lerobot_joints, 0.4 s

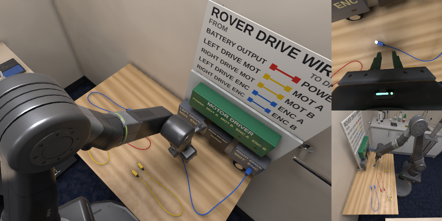R joints 75 38 92 -5 38 9, 121 -521 114, 0 -21 -98, -98 -17 4, 30. Torso joints 452. Camera -67 -296 843, 45 -30 -84, -47 -88 6
{"j1.pos": 74.7, "j2.pos": 38.3, "j3.pos": 92.3, "j4.pos": -5.4, "j5.pos": 37.8, "j6.pos": 9.0, "grip.pos": 27, "t1.pos": 451.8}

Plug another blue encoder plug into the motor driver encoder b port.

{"j1.pos": 81.3, "j2.pos": 41.1, "j3.pos": 86.7, "j4.pos": 15.6, "j5.pos": 42.8, "j6.pos": -35.1, "grip.pos": 27, "t1.pos": 451.8}
